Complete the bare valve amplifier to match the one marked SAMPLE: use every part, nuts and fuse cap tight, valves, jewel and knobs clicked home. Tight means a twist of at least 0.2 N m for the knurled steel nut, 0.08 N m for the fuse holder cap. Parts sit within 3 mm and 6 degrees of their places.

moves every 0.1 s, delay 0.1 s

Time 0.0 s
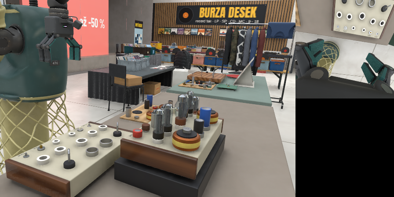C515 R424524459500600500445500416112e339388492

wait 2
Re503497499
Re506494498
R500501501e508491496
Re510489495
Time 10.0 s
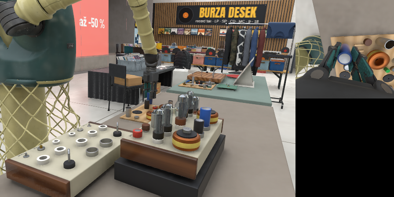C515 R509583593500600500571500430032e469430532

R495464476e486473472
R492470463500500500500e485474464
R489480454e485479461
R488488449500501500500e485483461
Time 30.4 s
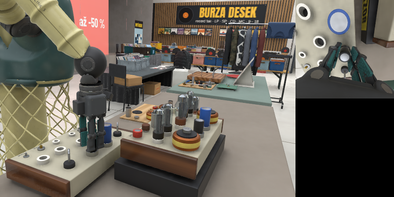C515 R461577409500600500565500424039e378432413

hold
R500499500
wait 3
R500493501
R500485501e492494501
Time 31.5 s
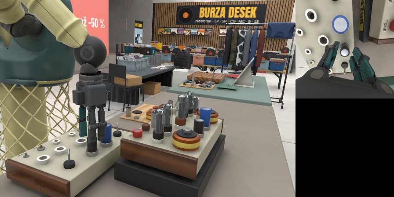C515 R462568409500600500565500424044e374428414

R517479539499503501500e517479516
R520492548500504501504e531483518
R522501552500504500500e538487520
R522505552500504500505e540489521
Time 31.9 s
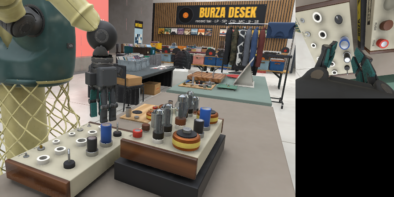C515 R468559424500600500561500421054e381419420

R520506553501504500500
R521506552501504500504
R522506553501504499500e542493527
R521506552500504499505e540495528
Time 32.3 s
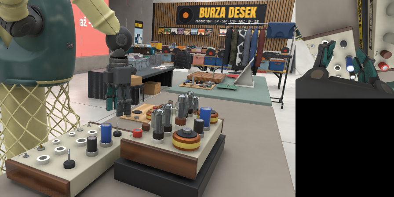C515 R478562446500600500556500417064e400414431

R521506552500504500500
R522506552501504500504
R522505552501504500500
R522505552501504499505e535500533
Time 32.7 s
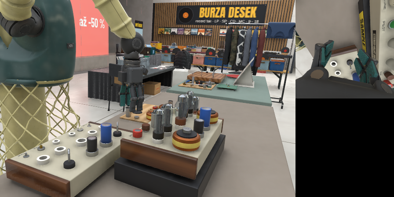C515 R488564468499600499551500414074e418412444

R521505552500504499500e533501533
R520505551500504500504e532502535
R521505553501504500500e532502538
R521506553501504499505e530504537
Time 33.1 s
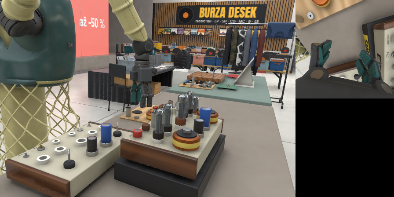C515 R498567490500600499546499411083e434412460

R521505552501504499500
R521505551500504500500
R522505552500504500500
R523506552500503500500e524510536
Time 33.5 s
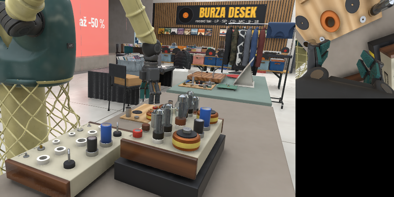C515 R507569512500600500540500409088e447414476

R522506552501503499500e522512534
R521506551501504499505e520511536
R520506552501504499500e519513538
R520506551500504500500e517513536
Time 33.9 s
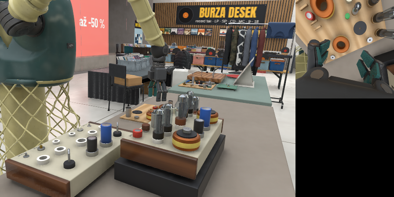C515 R517572535500600500535500406092e458419493

R520507549500504500497e517515536
R520508546500504499500e515515535
R516511540501503499500
R514514533501502499500
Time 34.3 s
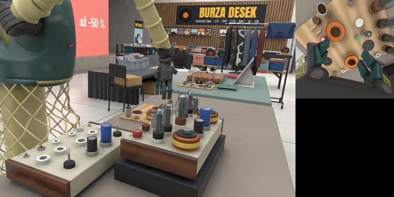C515 R527575556499600499529500404090e465425509

R510516524500502499500
R507517517
R504515509
R501511503
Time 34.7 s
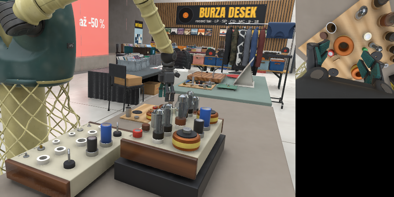C515 R532582567500600499527499404090e470433519

R500505500
hold
hold
R499506500
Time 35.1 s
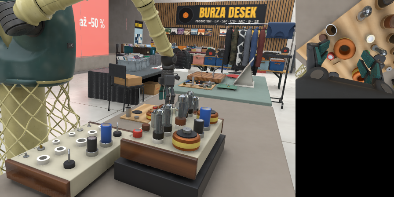C515 R532585568500600500527500404090e471435520

R499512500
R499517500
R500518500
R500516500
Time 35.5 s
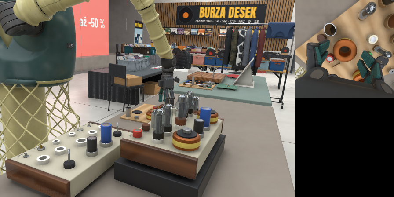C515 R532589568500600500527500404090e473438521

R500513499
R500509499
R500506500
hold
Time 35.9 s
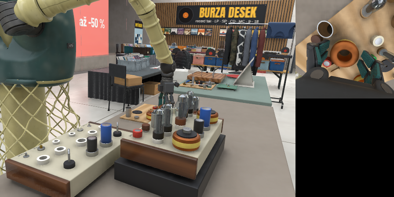C515 R532595567500600500527500404090e474442522

hold
R500500500500500500460
R500500500500500500460
R500500500500500500460
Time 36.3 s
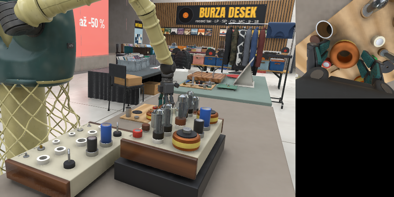C515 R532596568500600500527500404085e475443522

R500500500500500500490
R500500500500500500490
R500500500500500500490
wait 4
R499494500e499498494
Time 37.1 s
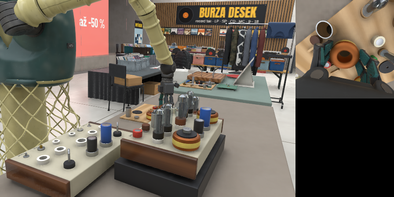C515 R532596568500600500527500404075e475443522

R499487499e497492492
R499477496e494484491
R497471491e491478489
R492466481
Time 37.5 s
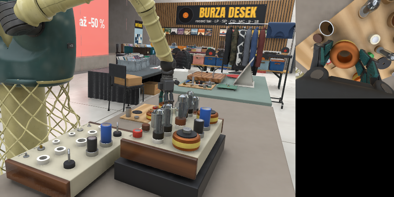C515 R531590566500600500527500404075e473440520

R487467472500499501500
R483473461500498501500
R479481453
R478487450500498500500e483481462
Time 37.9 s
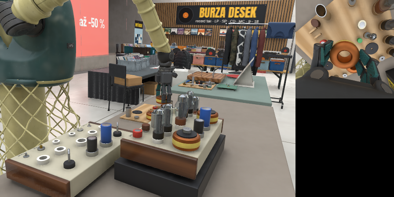C515 R525579553500600500528500404075e467428510

R478489451e483485461
R477490451500498500500
R477489449
R478489451500498501500
